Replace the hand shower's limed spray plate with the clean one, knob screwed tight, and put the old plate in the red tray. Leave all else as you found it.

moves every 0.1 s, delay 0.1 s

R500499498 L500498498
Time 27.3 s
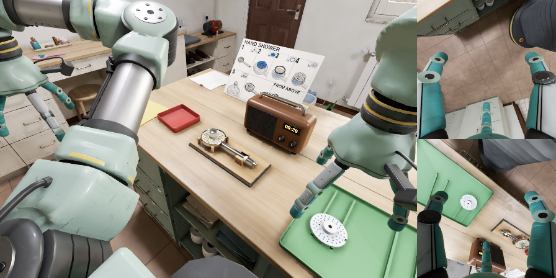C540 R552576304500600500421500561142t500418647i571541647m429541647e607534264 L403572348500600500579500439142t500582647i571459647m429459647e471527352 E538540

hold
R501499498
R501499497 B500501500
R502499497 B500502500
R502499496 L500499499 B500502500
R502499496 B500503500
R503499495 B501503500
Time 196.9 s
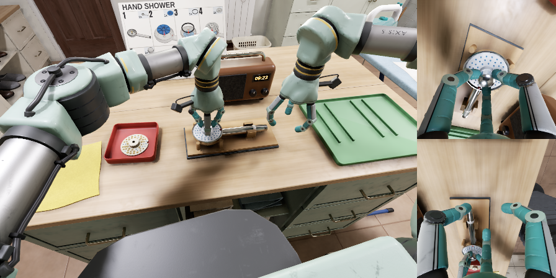C551 R557605352500600500465500406063t500461646i534520646m466520647e615540312 L500616357500600500415500553024t500520646i517489646m483490646e447553310 E485550

L499499499500532500500
hold
hold
hold
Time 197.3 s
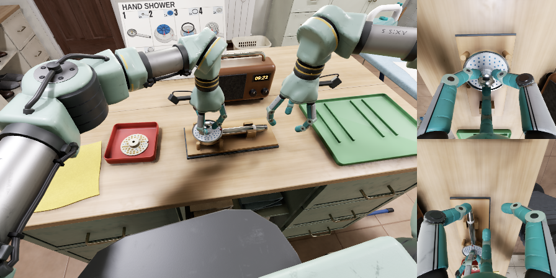C551 R557604352500600500465500406063t500461646i534520646m466520647e615540312 L500616357500600500440500580024t500520646i517489646m483490646e447551310 E485550

hold
hold
L498499499500513500500
L499499499500526500500
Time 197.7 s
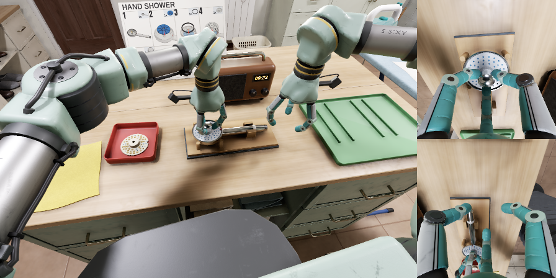C551 R557604353500600500465500406063t500461646i534520646m466520647e615540312 L500616357500600500442500581024t500520646i517489646m483490646e447551310 E485550

L499499499500538500500
L499499499501543500500i486512492m517506492
L499499499501545500500
L499498499501543500500
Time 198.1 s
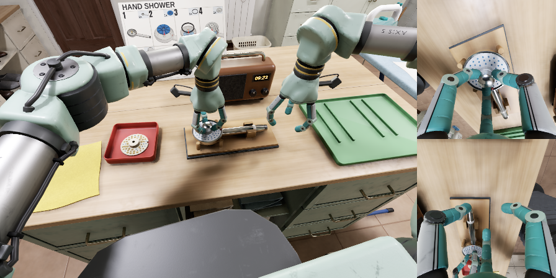C551 R557604353500600500465500406063t500461646i534520646m466520647e615540312 L500616357500600500474500597024t500519646i517489646m483490646e448550310 E485550

L499498499500532500500
L499499499500520500500
Li487514492m519504492
hold
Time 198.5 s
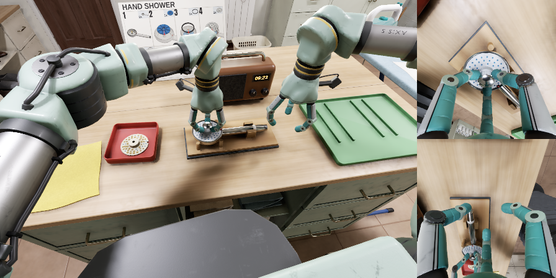C551 R557604353500600500465500406063t500461646i534520646m466520647e615540312 L500616357500600500506500600024t500520646i516488646m482491646e448549310 E485550

hold
Li488515492m520503491
Lt500487494i486517490m523505489
L499499499501507500500t500482491i480520485m529508484
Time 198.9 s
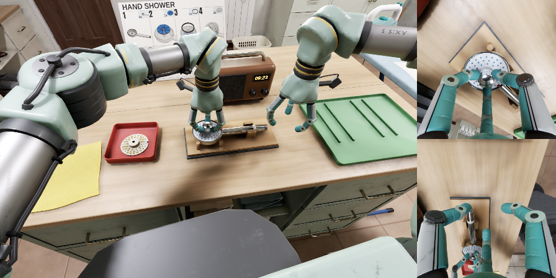C551 R557604353500600500465500406063t500461646i534520646m466520647e615540312 L500616357500600500508500600024t500519646i516488646m482491646e448549310 E485550

L499499499501513500500t500481490i479521484m530509483
L499499499500519500500
L499499499500522499500m530508483
L499499499500523499500
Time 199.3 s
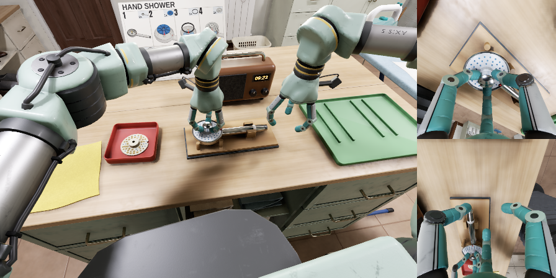C551 R557604353500600500465500406063t500461646i534520646m466520647e615540312 L500616357499600500519500598023t500519645i515488646m482491646e448548310 E485550

L499499499500522499500
L499499499501517500500
Li480523484m531507483
hold
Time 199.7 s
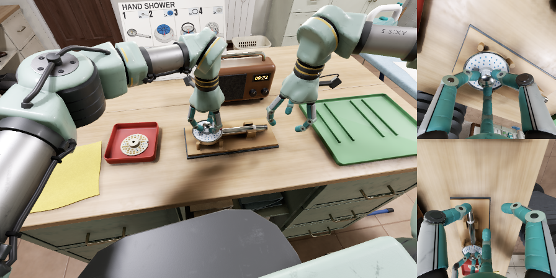C551 R557604353500600500465500406063t500461646i534520646m466520647e615540312 L500616357500600500538500592023t500519645i515487646m481492646e448548310 E485550

Lt499481490i482525484m532505483
hold
hold
L499499499500508500500
L499499499500514500500t499481490i482526484m532504482
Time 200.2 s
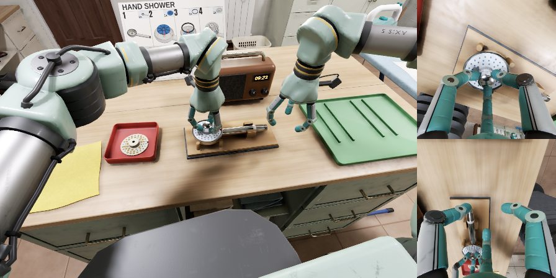C551 R557604353500600500465500406063t500461646i534520646m466520647e615540312 L500616357500600500540500591023t500519645i515487646m482492646e448547310 E485550

L499499499500520500500
L499499499500523500500
L498499500501524499500t499481490i483528483m533502482
L498499500501523499500
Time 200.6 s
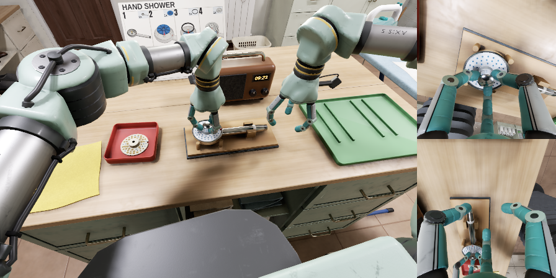C551 R557604353500600500465500406063t500461646i534520646m466520647e615540312 L500616357499600499554501584023t500519645i515487646m482493646e449547310 E485550

L498500500500517499500
Lt499481490i480521485m529508483
hold
hold
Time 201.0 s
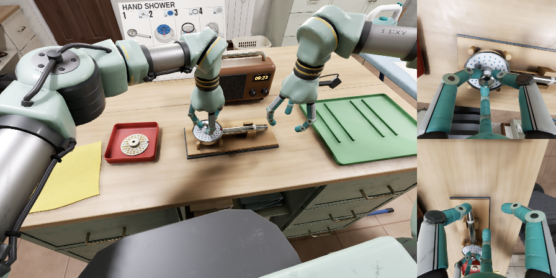C551 R557604353500600500465500406063t500461646i534520646m466520647e615540312 L500616357500600500568501573023t500519645i517492645m484487646e449547310 E485550

Lt499481490m529510483
hold
L499500499501503499500t499479488i477521482m531512479
L499500499501508499500t499477487i475522480m533514477
L499500499501514499500t499477487
